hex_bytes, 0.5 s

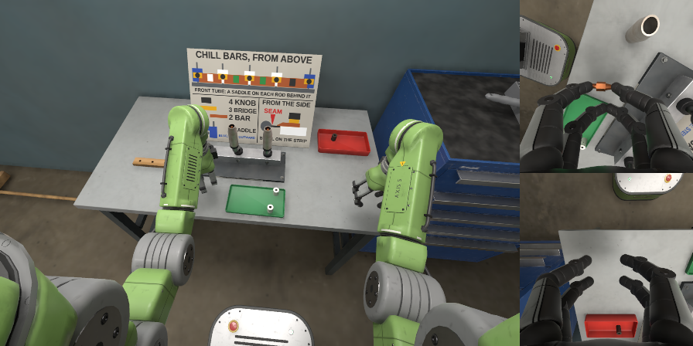R 324 622 342, 0 100 0, -100 0 8, 40, tips 18 -28 147, 18 28 147, -18 28 146, -18 -28 146. L -170 650 425, 0 100 -1, -32 1 95, 25, tips 18 14 146, 18 -27 146, -18 -4 146, -18 6 146. Base. Head 5 55. Camera 1505, 0 82 57, 100 0 0

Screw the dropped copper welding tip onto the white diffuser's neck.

800800800800800800AE780080080080080080080080080080080080082C7F6A807E47F563AEAF800800800800800800800800800800800800800800800800800
